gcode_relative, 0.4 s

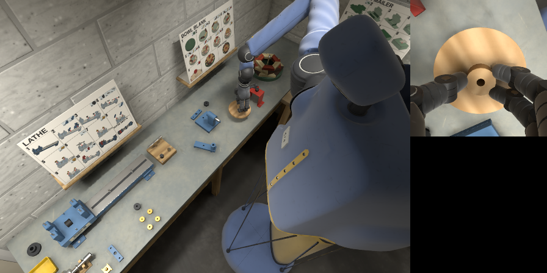R 240 -599 932, 0 0 -100, -34 94 0, 28, tips 0 -25 176, 15 26 177, -15 25 177. Base. Camera 370 380 2106, 4 -53 -84, -100 -8 0

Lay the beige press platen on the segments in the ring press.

G91 G1 X3.5 Y-38.9 Z65.2 A0.0 B0.0 C0.0 S13.2
M100 (thumb) 0.0 -1.5 1.0
M100 (index) 0.0 2.2 0.5
M100 (middle) 0.0 1.1 0.3
